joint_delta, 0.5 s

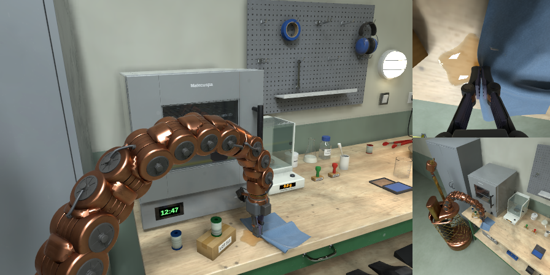R joints 9 17 14 17 -20 20 -83, 599 -255 19, 1 -1 -100, 88 -47 1, 2. Torso joints 638. Camera -223 -458 612, 87 42 -27, 42 -91 -3

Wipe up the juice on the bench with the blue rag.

R488487481526504484569498
